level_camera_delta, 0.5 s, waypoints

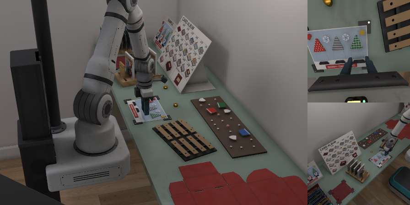R -36 991 1720, 1 100 1, 27 1 -96, 39. Base. Camera 1035, 0 48 87, 100 0 0

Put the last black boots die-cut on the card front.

R484516502500500501498 B501500500
